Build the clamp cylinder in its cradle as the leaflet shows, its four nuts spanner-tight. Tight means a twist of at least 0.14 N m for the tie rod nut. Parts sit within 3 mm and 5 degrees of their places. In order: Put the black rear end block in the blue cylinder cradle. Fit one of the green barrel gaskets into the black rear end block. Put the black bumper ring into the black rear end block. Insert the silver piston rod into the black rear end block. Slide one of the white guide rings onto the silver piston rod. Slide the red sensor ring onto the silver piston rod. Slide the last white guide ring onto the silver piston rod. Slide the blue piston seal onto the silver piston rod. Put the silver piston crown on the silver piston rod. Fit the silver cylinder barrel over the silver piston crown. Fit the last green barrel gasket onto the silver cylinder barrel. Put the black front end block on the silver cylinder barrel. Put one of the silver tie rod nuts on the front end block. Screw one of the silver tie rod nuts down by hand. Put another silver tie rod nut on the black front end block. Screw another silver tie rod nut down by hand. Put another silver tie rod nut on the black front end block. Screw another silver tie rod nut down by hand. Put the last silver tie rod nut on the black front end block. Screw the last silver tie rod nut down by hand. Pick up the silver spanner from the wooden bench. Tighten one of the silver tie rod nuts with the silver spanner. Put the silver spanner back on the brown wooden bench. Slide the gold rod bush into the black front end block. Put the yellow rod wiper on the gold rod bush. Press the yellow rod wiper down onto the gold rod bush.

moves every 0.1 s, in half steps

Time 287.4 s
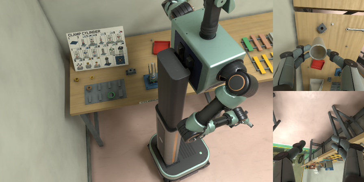C556 R628842412542585531438502579070t500456645i512543647m488543647e535767366 L596786599499600498517499401039t500528645i512473647m488473646e529746563

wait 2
B498500500
B493498500
B485496499
B477494499
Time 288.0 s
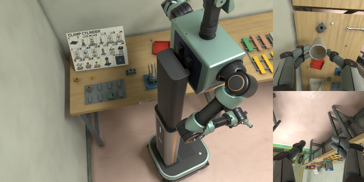C556 R628842411542586530438502579070t500456645i512543647m488543647e533767364 L596786598499600498517498401039t500528645i512473646m488473646e526746562

B468492499
B461490499
B454488499
B448487499
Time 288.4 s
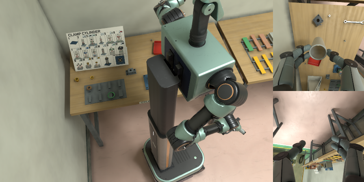C556 R613842400542585530439502579070t500456645i512543647m488543647e520766354 L582786587499600498516499401039t500528645i512473646m488473646e513745552

B442486498
B438485498
B436484498
B432482498
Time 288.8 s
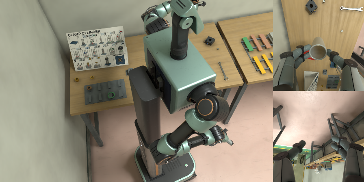C556 R592842384542585530439502579070t500456645i512543647m488543647e498766338 L562786571499600498516498401039t500528645i512473647m488473646e493746536

B430482498
B429482498
B429483498
B430482497
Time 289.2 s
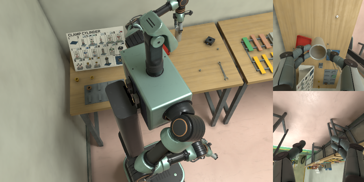C556 R567842365543585530440502580070t500456645i512543647m488543647e473767320 L538786552499600498515499401039t500528645i512473647m488473646e470746518

B433483498
B434483498
L501498497 B438485498
B443486498
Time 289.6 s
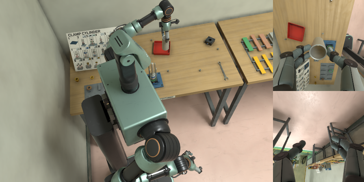C556 R547842349543585530440502580070t500456645i512543647m488543647e450767303 L519786537499600498514499401039t500528645i512473646m488473646e448746501

B448487499
B454488499
B462490499
B470492499
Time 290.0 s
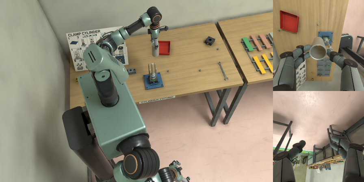C556 R527841335543585530440502580070t500456645i512543647m488543647e433767291 L500785522499600499514499401039t500528645i512473647m488473646e432746489

B478494499
B485496499
B493499500
hold
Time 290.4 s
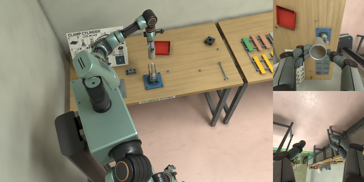C556 R522841330543585530441502580070t500456645i512543647m488543647e427767287 L495785518499600499514499401039t500528645i512473647m488473646e426746485

hold
hold
hold
hold
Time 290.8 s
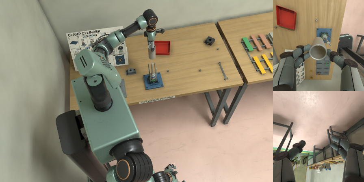C556 R522842331543585529441502580070t500456645i512543647m488543647e428767287 L495786519499600498514498401039t500528645i512473646m488473646e426746485

hold
hold
hold
hold
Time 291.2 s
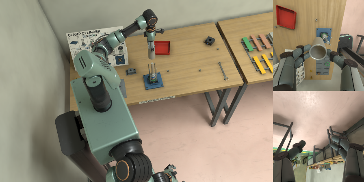C556 R522842331543585529441502580070t500456645i512543647m488543647e427767287 L495786519499600498514499401039t500528645i512473646m488473646e426746485

L499496492
L499494485
L499492479
L498492477500498500500
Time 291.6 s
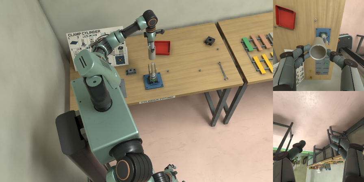C556 R522842331543585529441502580070t500456645i512543647m488543647e427767287 L495785517499600498514499401039t500528645i512473646m488473646e425746485

L499494473
L500494468502498499500
L500492464
L500492464500498500500
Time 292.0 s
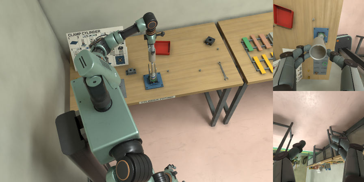C556 R522842331543585529441502580070t500456645i512543647m488543647e427767287 L495785512499600499515499401039t500528645i512473646m488473646e423746485

L498502469
L498514477500498500500
L500520487
L501522496
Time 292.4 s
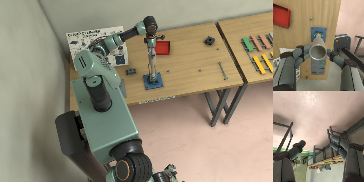C556 R522842331543585529441502580070t500456645i512543647m488543647e427767287 L495787506499600499517499401039t500528645i512473647m488473646e422747484

L499520498
L499518496
L499512496
L499506498
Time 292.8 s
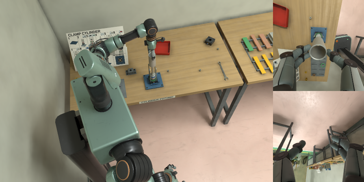C556 R522842331543585529441502580070t500456645i512543647m488543647e427767287 L495791507499600499517499401039t500528645i512473646m488473646e422749482

hold
L499498496
hold
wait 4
L497500497
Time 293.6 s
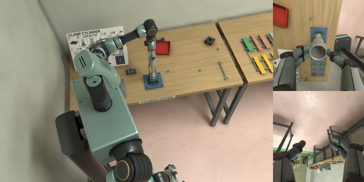C556 R522842331543585529441502580070t500456645i512543647m488543647e427767287 L495792507499600499517499401039t500528645i512473646m488473646e422750482

L494504496
L496508495
L497510497
L497518497
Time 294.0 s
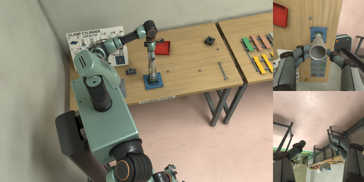C556 R522842331543585529441502580070t500456645i512543647m488543647e427767287 L495794506499600499517499401039t500528645i512473646m488473646e421750482

L497522497
L499526496
L498528494
L501528496
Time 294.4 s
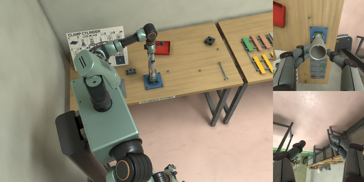C556 R522842331543585529441502580070t500456645i512543647m488543647e427767287 L494800506499600499517499401039t500528645i512473646m488473646e421753480

L499530498
L499532496
L495530498
L497528497
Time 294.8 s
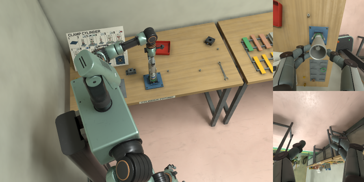C556 R522842331543585529441502580070t500456645i512543647m488543647e427767287 L494808506499600499517499401039t500528645i512473646m488473646e421756477

L497526497
L501522496
L502518495
L501514497
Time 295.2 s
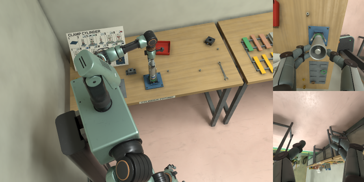C556 R522842331543585529441502580070t500456645i512543647m488543647e427767287 L494813506499600499517499401039t500528645i512473646m488473646e422759475

L499512498
L499508498
L499506496
hold
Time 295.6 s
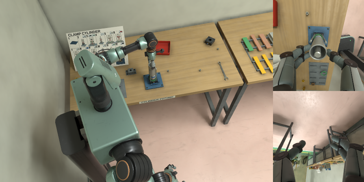C556 R522842331543585529441502580070t500456645i512543647m488543647e427767287 L494816506499600499517499401039t500528645i512473646m488473646e422760474

hold
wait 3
L499498498
hold
hold
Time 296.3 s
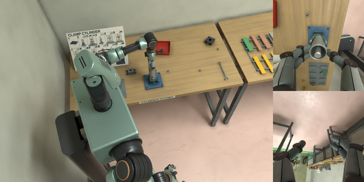C556 R522842331543585529441502580070t500456645i512543647m488543647e427767287 L494816506499600499517499401039t500528645i512473647m488473646e422761473

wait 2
L501500497
hold
L499500498
L500498500
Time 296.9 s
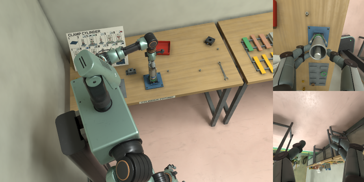C556 R522842331543585529441502580070t500456645i512543647m488543647e427767287 L494817506499600499517499401039t500528645i512473647m488473646e423761473

hold
hold
hold
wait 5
L499498496
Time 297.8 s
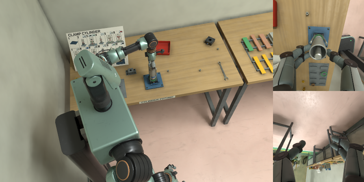C556 R522842331543585529441502580070t500456645i512543647m488543647e427767287 L494817507499600499517499401039t500528645i512473646m488473646e423761473

L499500498
L499504498
L499504498
L499504496
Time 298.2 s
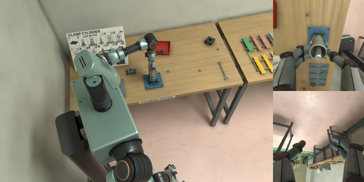C556 R522842331543585529441502580070t500456645i512543647m488543647e427767287 L495818507499600499517499401039t500528645i512473646m488473646e423762473

L497502497
L497504499
L497504499
L499504498
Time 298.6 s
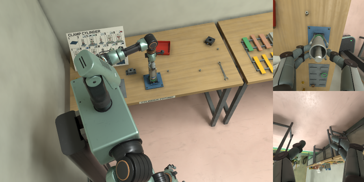C556 R522842331543585529441502580070t500456645i512543647m488543647e427767287 L494820507499600499517499401039t500528645i512473646m488473646e423762472

L501504496
L501506496
L501506496
L501508497
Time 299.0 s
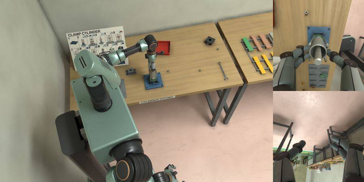C556 R522842331543585529441502580070t500456645i512543647m488543647e427767287 L494822507499600499517499401039t500528645i512473646m488473646e424763471

L501508497
L499508498
L499508496
L499508496
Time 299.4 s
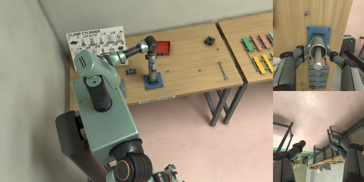C556 R522842331543585529441502580070t500456645i512543647m488543647e427767287 L495824507499600499517499401039t500528645i512473646m488473646e425764470

L499508496
L499506498
L499506496
L499506496
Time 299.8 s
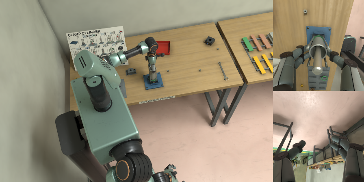C556 R522842331543585529441502580070t500456645i512543647m488543647e427767287 L495826506499600499517499401039t500528645i512473646m488473646e425765469

L499508496
L499506498
L500506500
L500506500
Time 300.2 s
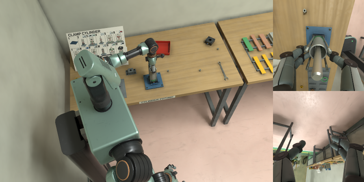C556 R522842331543585529441502580070t500456645i512543647m488543647e427767287 L495828507499600499517499401039t500528645i512473646m488473646e426766469

L501504497
L501502496
L499500496
L497502497
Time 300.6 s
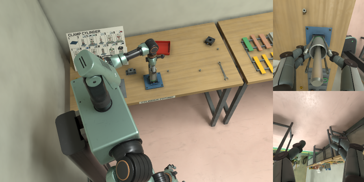C556 R522842331543585529441502580070t500456645i512543647m488543647e427767287 L495829506499600499517499401039t500528645i512473646m488473646e426766468

L497502499
L497502499
L497502499
L499504498
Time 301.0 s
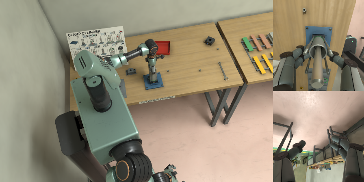C556 R522842331543585529441502580070t500456645i512543647m488543647e427767287 L495830507499600499517499401039t500528645i512473646m488473646e426766468

L499506498
hold
L499498498
hold
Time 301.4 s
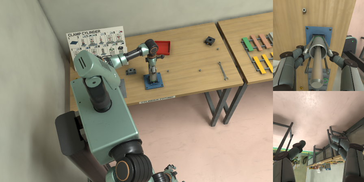C556 R522842331543585529441502580070t500456645i512543647m488543647e427767287 L495830506499600499517499401039t500528645i512473646m488473646e426766468

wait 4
Lt500491498i500507499m500506499
Lt500498500i500501500m500501500
Lt500501500i500499500m500499500
Lt500503500i500498500m500498500
Lt500504500i500497500m500497500
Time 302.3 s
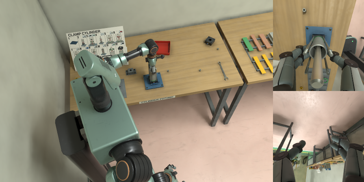C556 R522842331543585529441502580070t500456645i512543647m488543647e427767287 L495830507499600499517499401042t500530646i512471647m488471646e426766468

Lt500506500i500494500m500494500
Lt500507500i500493500m500493500
Lt500505500
hold
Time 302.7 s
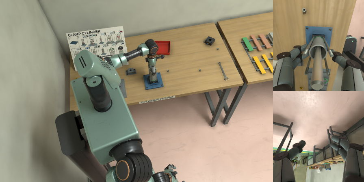C556 R522842331543585529441502580070t500456645i512543647m488543647e427767287 L495830507499600499517499401055t500537646i512465647m488465646e426766468

hold
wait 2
L499494498
L499488498
L497476499t500502500i500498500m500498500
